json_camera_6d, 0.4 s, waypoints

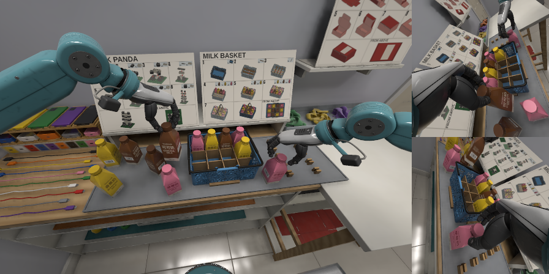R 256 70 466, 0 72 69, -79 -42 44, 46, tips 15 16 125, 21 77 125, 4 77 125. L -119 -34 413, 0 72 69, -78 43 -44, 22, tips 15 -27 124, 23 -65 126, 4 -63 125. Camera 515, 0 -72 -69
{"right": {"position": [0.256, 0.070, 0.466], "rotation": [-0.615, 0.548, -0.568, -0.789, -0.424, 0.445], "gripper": 0.046, "thumb": [0.015, 0.016, 0.125], "index": [0.021, 0.077, 0.125], "middle": [0.004, 0.077, 0.125]}, "left": {"position": [-0.119, -0.034, 0.413], "rotation": [0.620, 0.543, -0.566, -0.784, 0.433, -0.444], "gripper": 0.022, "thumb": [0.015, -0.027, 0.124], "index": [0.023, -0.065, 0.126], "middle": [0.004, -0.063, 0.125]}}

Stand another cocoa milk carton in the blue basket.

{"right": {"position": [0.256, 0.070, 0.465], "rotation": [-0.615, 0.548, -0.567, -0.789, -0.425, 0.444], "gripper": 0.046, "thumb": [0.015, 0.017, 0.124], "index": [0.021, 0.077, 0.125], "middle": [0.004, 0.077, 0.125]}, "left": {"position": [-0.111, -0.047, 0.401], "rotation": [0.620, 0.543, -0.567, -0.784, 0.432, -0.445], "gripper": 0.007, "thumb": [0.018, -0.055, 0.114], "index": [0.020, -0.044, 0.118], "middle": [0.005, -0.055, 0.122]}}
